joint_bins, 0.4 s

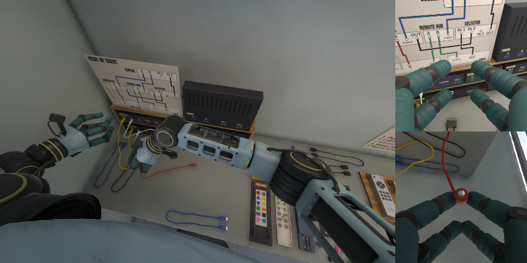R joints 60 -14 -88 74 77 -54 -118, 288 296 1096, -22 61 -77, -94 -33 0, 7, tips 19 -11 131, 19 12 131, -19 6 130, -19 -6 131. L joints 51 132 -105 140 -104 -30 -95, 344 405 1201, 94 -17 -31, -17 -98 0, 20, tips 19 18 131, 19 -18 131, -19 -18 131, -19 19 131. Torso joints 919. Base. Head 17 54. Camera 121 25 1609, 55 17 -81, 29 -96 0

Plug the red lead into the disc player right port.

126 127 126 124 129 131 125 0 128 128 128 128 128 128 128 128 128 128 128 128 129 123 123 125 130 125 123 44 128 128 128 128 128 128 128 128 128 128 128 128 99 128 128 128 128 128
